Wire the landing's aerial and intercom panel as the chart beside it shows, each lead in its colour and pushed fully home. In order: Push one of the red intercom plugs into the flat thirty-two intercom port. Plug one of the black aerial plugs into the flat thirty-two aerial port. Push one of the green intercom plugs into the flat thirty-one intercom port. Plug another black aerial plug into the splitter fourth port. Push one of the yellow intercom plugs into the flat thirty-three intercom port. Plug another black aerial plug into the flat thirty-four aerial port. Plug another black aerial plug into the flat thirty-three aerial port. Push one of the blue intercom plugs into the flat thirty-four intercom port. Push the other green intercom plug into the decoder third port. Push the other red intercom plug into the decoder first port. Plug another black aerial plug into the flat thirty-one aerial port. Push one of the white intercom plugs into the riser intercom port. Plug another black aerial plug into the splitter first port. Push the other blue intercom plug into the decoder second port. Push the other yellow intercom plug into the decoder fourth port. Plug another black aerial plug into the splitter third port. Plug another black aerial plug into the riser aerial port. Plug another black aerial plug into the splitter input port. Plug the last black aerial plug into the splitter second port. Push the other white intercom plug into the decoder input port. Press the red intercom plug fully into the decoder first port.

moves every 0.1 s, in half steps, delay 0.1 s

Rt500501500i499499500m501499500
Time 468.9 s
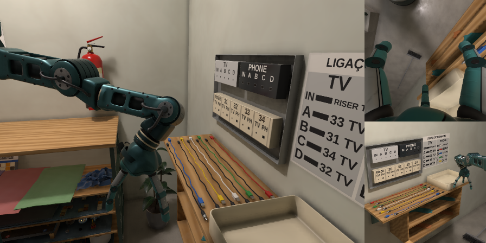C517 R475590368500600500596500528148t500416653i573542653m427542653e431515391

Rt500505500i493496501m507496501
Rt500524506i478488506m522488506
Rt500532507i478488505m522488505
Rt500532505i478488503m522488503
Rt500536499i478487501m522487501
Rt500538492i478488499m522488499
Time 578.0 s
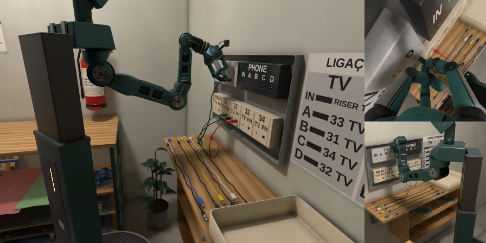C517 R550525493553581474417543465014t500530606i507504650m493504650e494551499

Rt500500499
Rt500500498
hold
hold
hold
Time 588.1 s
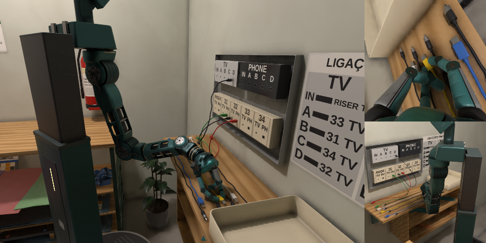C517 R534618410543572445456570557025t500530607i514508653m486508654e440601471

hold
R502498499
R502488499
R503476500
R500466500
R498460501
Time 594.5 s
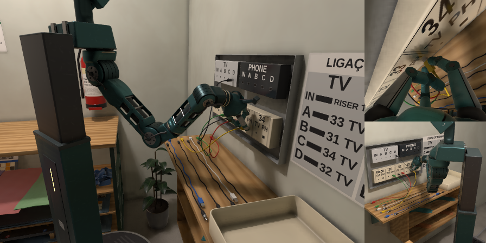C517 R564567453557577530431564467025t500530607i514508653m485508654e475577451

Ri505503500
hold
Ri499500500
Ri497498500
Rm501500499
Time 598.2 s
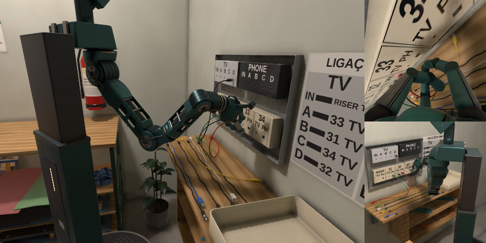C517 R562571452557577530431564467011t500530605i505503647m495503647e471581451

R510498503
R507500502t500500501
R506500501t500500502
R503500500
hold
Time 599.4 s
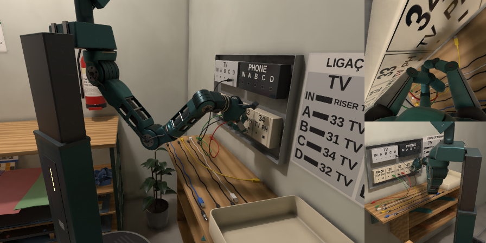C517 R563571453557577530431564467011t500530605i505503647m495503647e472580451

R485496494t500500502
hold
R496500498
hold
Rt500500498
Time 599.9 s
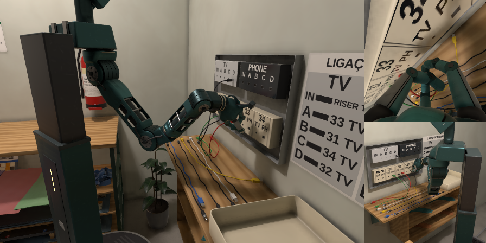C517 R561571451557577530431564467011t500530607i505503647m495503647e471581451

Ri487492491m513492491
Ri512507506m488507505
hold
hold
Rt500500501i505503502
Rt500500502
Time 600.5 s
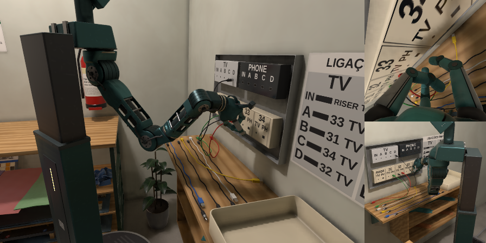C517 R561571451557577530431564467029t500530606i517510652m484510652e471581451

hold
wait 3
R476502488508504501500
R454508475517510500500
R443536460523520500500
R451568454524530502500
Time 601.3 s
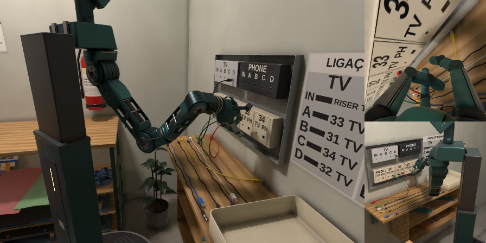C517 R555572448558574533429567476029t500530607i517510652m483510652e463586450

R478594457518536504500
R507608462509538506500
R535610474499536506500
R552604483491534502500
R562588496480530497500
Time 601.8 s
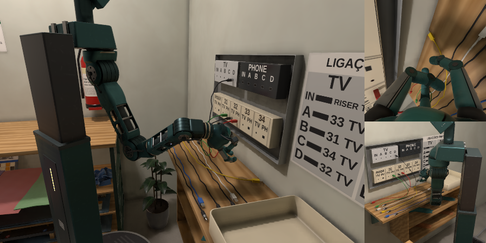C517 R554598438565573521424565506029t500530607i517510652m483510652e452595458

R563572508474524495500
R558548514474518492500
R548528514478512494500
R529510508486506495500
R511502504
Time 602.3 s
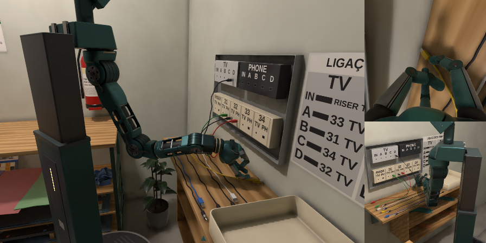C517 R569612439569572495428569506029t500530607i517510652m483510652e455595464

hold
hold
R517500500
R533504498
R535514496500502503500
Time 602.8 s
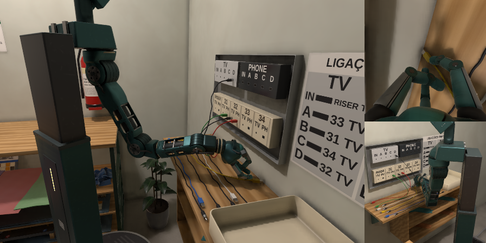C517 R571612439570571494429570506029t500530607i517510652m483510652e458594464

R525524496
R515530496
R504530499
R500518500
hold
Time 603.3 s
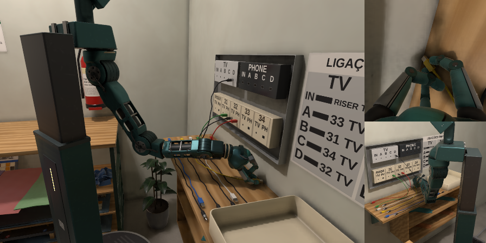C517 R576618438569572494428569506029t500530607i516509652m483510652e461592463

Ri501501501m499501501
R500506500m498501502
Ri503502502
Rm497502503
Ri492495501m508495501
Ri487493496m513492496
Ri488493496
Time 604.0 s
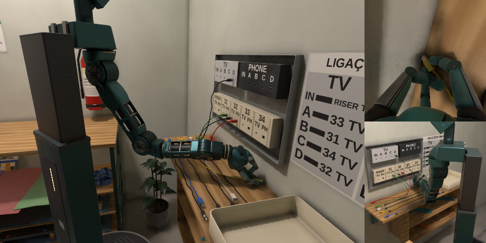C517 R576618438569572494428570506024t500530607i514508654m487508654e461592463

Ri491496496m510495496
Ri491496496m510496496
Ri491496496m510496496
Ri491496496m509496496
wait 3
R500496503
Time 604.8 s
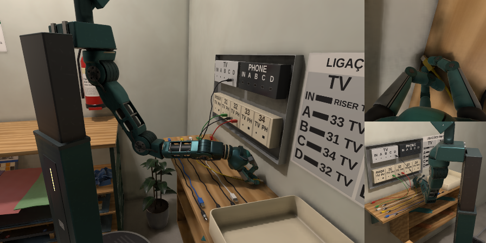C517 R576618438569572494428570506024t500530607i514508654m487508654e461592463

R497484502
R493468500
R485460496
R472464493
R466472491
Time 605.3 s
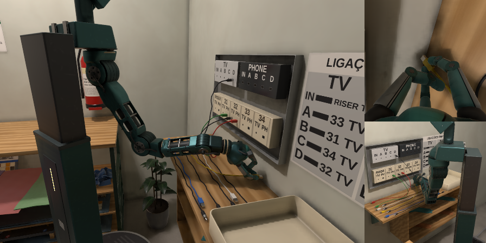C517 R573611438569572494428569506024t500530607i514508654m487508654e459593463

R478486494
R493494498
hold
hold
hold
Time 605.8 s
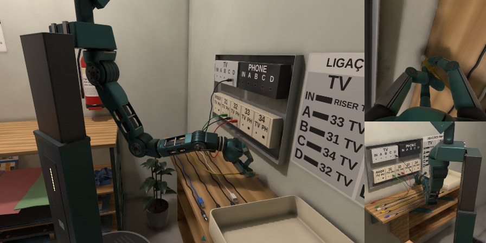C517 R570609437569572494428569506024t500530607i514508654m487508654e457594463

R486492498510498503500
R469480496519494508500
R454462492526490511500
R446444495530486513500
R439426506528482514500
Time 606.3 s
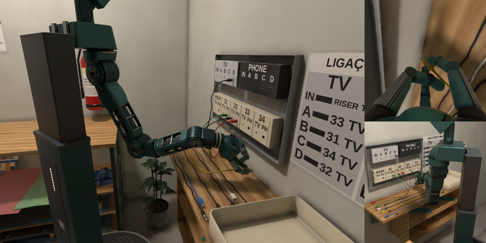C517 R561602436564576511423563513024t500530607i514508654m487508654e456594459

R440414517524480512500
R451404524513476508500
R464400532502472503500
R484404539489468496500
R504414545479468488500
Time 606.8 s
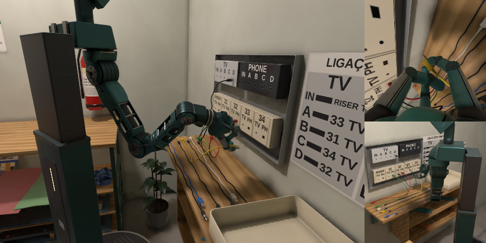C517 R550578444556578529419559499024t500530607i514508654m487508654e461588452

R523436540472472486500
R535458534472480486500
R538476524476488488500
R532488516483492490500
R519494508491496494500
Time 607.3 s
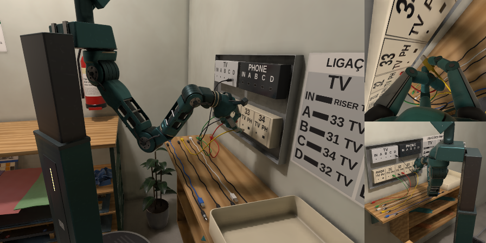C517 R558568451560577521428563472024t500530607i514508654m487508654e470583453

hold
R500498500499500498500
hold
hold
hold
hold
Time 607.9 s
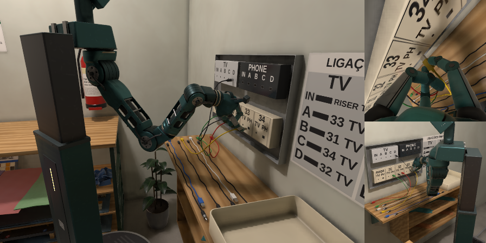C517 R559567452561577520429564471024t500530607i514508654m487508654e470582454

hold
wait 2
R504500502498502497500
R508500504495504494500
R509500506496504495500
R508502504
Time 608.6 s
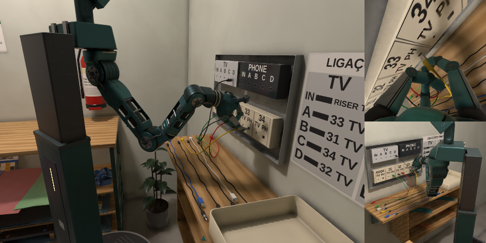C517 R560567452563575518430565471024t500530607i514508654m487508654e470583455

R508502504
R510500503
R510498503
R507498502
R504498502
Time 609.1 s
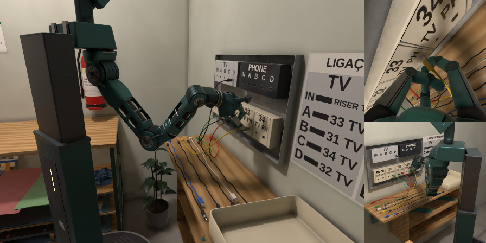C517 R562567453563575517430565471024t500530607i514508654m487508654e471583455

hold
hold
R507500502
R510500503
R512500503
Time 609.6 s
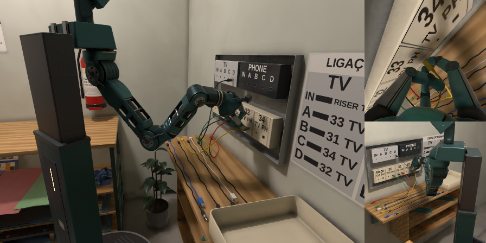C517 R563567453563576517430565471024t500530607i514508654m487508654e471582456

R514502502
R511502502
hold
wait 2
Ri495497498m505497498
Ri506503500m494503500
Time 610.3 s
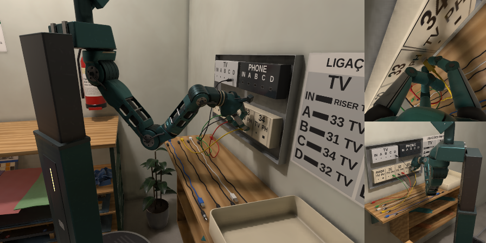C517 R564567453563576517430565471024t500530607i514508654m487508654e472582456

Ri509505500m491505500
R504502502i510506500m490506500
Ri504502500m495503500
Ri499499499m501500499
Ri496498499m503498499
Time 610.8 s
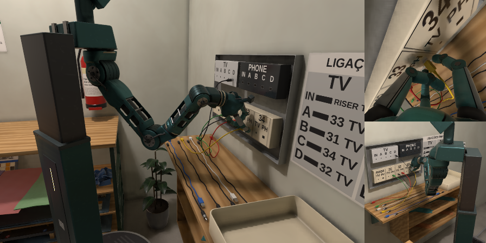C517 R565568453563575517430565471037t500530607i522513654m478513654e472582456

Rm503498499
hold
hold
R486502498
R474506495
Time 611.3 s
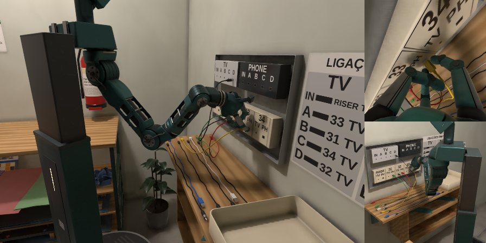C517 R564568453563575517430565471033t500530607i519511653m481511653e471582456

R470510490
R476514491
R486510495
R494506499500500500500
hold
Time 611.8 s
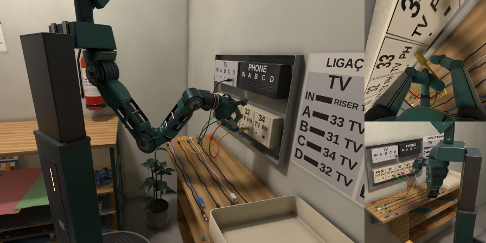C517 R559570452563575517430566471033t500530607i519511653m481511653e467585455

hold
Ri492495500m509495500
Ri482489490m518489490
Ri482489490m518489490
Ri482490488m518490488
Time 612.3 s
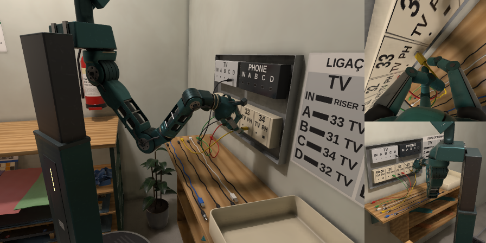C517 R559570452563575517430565471016t500530607i508505649m492505649e467585455

Ri483490487m517490487
R500498500
Rt500500499
Rt500499498
hold
hold
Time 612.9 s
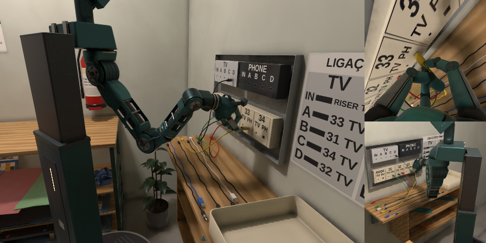C517 R559570451563575517430565471015t500529605i508505648m492505648e467585455

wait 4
R498496501
hold
hold
hold
R506502505
R513504508
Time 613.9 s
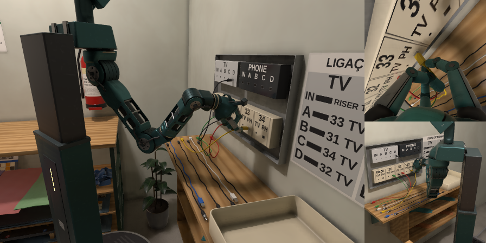C517 R559570452563575517430565471015t500529605i508505648m492505648e467585456

R517504510
R523506510t500501501
R526504511
R523504510t500501501
R523500510t500500501
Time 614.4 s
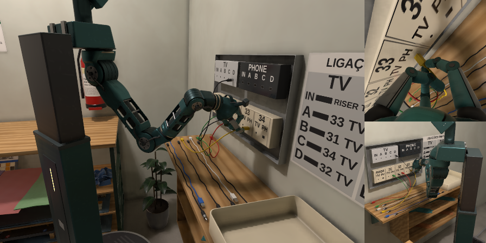C517 R560571452563576517430565471015t500530606i508505647m492505647e468585456

hold
R526500511
hold
hold
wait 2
R516498508
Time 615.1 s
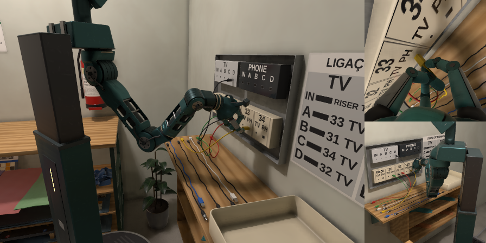C517 R561571452563576517429565472015t500529607i508505647m492505647e469584456

R508496507
R504496505
R500496503
R500496503
Rt500500498
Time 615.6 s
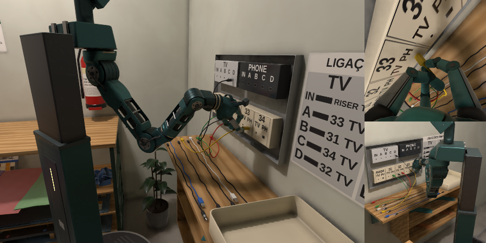C517 R560570452563575517430565471015t500529606i508505647m492505648e468585456

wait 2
Ri509505500m491505500
Ri509505499m491505499
Rt500500501
Rt500500502i510506501m490506501
Ri503502504m497502504
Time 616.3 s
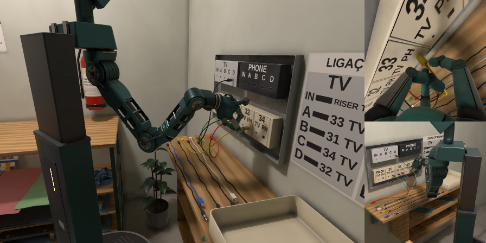C517 R560570452564575517430566471029t500529606i517510647m483510647e468585456

Ri498499504m502499504
Ri495497502m505497502
Ri497498502m503498502
hold
Ri500500502
hold
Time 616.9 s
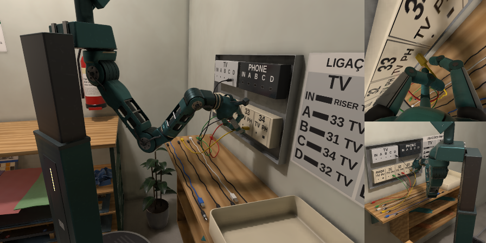C517 R560570452564575517430566471028t500530607i516509652m484509652e468585456

hold
R493490498510502493500
R484480492521504484500
R472476483533506478500
R464478479540508473500
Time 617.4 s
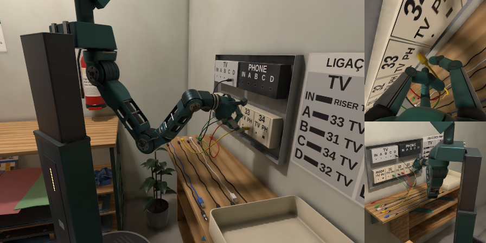C517 R558567451569568523435573479028t500530607i516509653m484509652e463588454

R458486474544510469500
R454498472546514468500
R452514466544522469500
R453528460540528470500
R456540451531536472500
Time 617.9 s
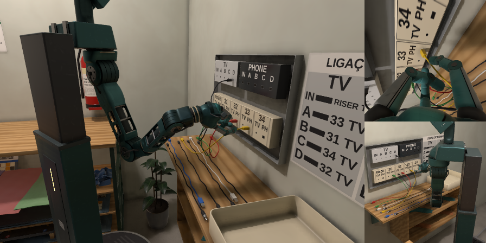C517 R547566444588535532458589519028t500529607i516509653m484509652e442600461

R458550444523546478500
R462558443516552485500
R465560444511554492500
R471562444507554502500
R476560448504550512500
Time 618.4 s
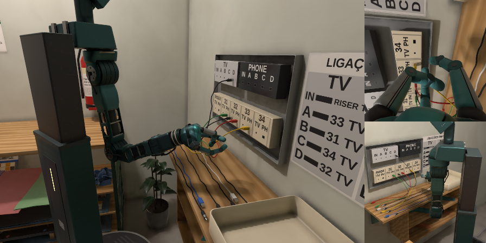C517 R537579428598517496487588547028t500529607i516509653m484509652e424604474

R481548454500544513500
R484542462498536514500
R487538470499532516500
R489542468500532520500
R491548464499536528500
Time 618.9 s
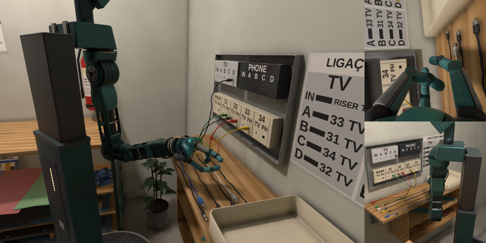C517 R532592416588530462493586551028t500530607i516509653m484509652e422605475

R491556462500538537500
R493558468502536546500
R498554474504532549500
R503548480507526550500
R505540486508520547500
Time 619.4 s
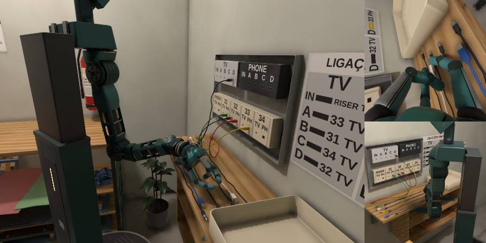C517 R529607407556558440478580556028t500529607i516509653m484509652e434603472

R502530493508512537500
R500520497505508526500
R499508498502504513500
hold
hold
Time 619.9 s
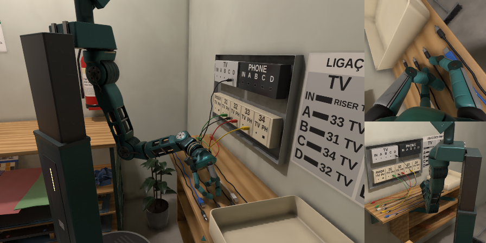C517 R529613406534572439465570562027t500529607i516509653m484509652e442601470

hold
hold
hold
R500502497
hold
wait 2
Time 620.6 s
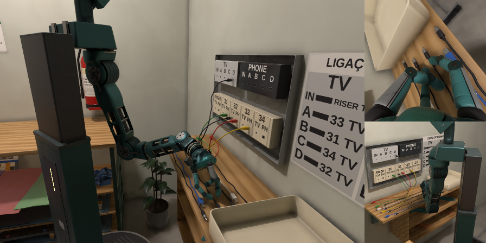C517 R529613405534572439465570562027t500529607i516509653m484509652e442601470

R504502489501502502500
R510508480
R510516480500502500500
R506526488500502500500
R501528494
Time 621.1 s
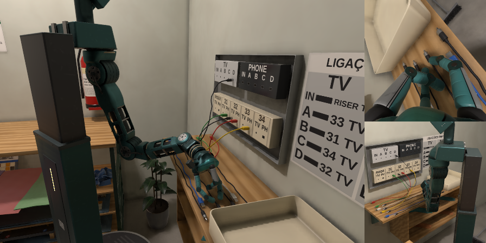C517 R531616402533572439465569563028t500530607i516509653m484509652e444600469

R500524500
R498516501
hold
Ri505503502m499500502
Ri506504503m498501503
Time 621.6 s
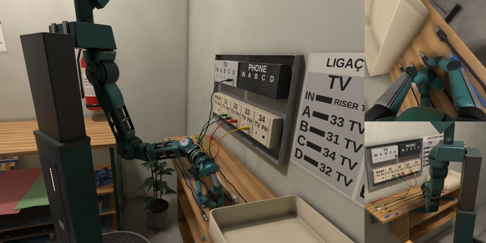C517 R531619402533572439466570563025t500530607i513508652m486508651e444600469

Ri494496500m509495500
Ri484491491m517490491
Rm515491491
Ri490495494m510495493
Ri492496495m509496494
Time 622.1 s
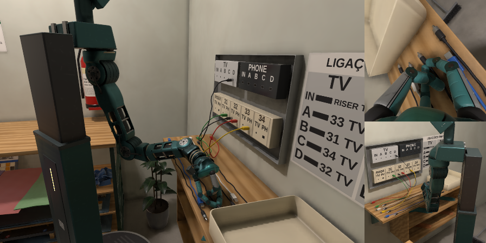C517 R531620402533572439466569563016t500529607i509505650m492505650e444600469

Ri492496496m509496495
Rt500500498i493496496m509496494
Rm509496495
Ri493497497m509497495
Ri494497497m509497495
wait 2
R500496500
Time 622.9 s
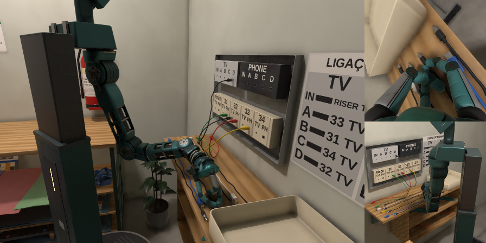C517 R531620402533572439466569563016t500529605i509505650m492505650e444600469

R500488500
R500476500
R500468500t500500502
R499462498t500500499
R500462497
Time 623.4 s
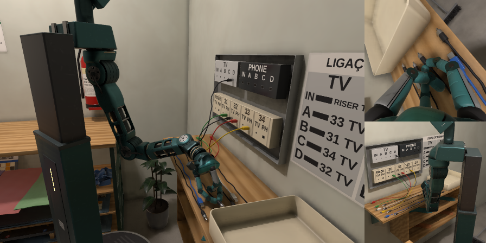C517 R531613402533572439465569563017t500529606i509505651m492505650e445600469

R500474497t500500499
hold
Rt500500501
hold
R500500503499500498500
R498490504494496492500
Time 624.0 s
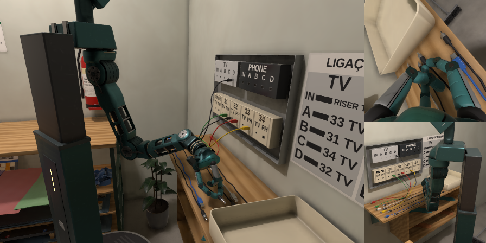C517 R531610401533572439466569563017t500529605i509505651m492505650e446600468

R498480504488490481500
R498470507482484473500
R497464512480478470500
R498458517480474470500
R497454520480470470500
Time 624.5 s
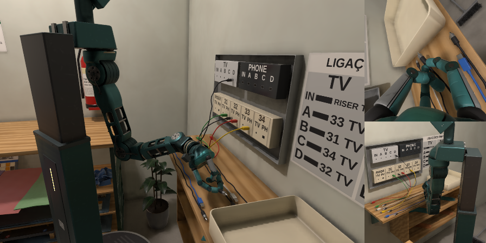C517 R531603403554555436473583549017t500529605i509505651m492505650e434603471

R500452523482466473500
R502452529482464476500
R507450532484462479500
R512450536485460484500
R516450538487458490500
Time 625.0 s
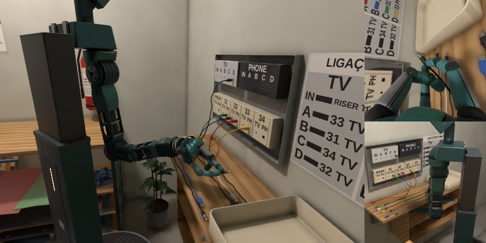C517 R532589411582532452480594528017t500529605i509505651m492505650e425604474

R518452541488456494500
R521452542489454498500
R524456539489456506500
R530458540490456510500
R533464540491458514500
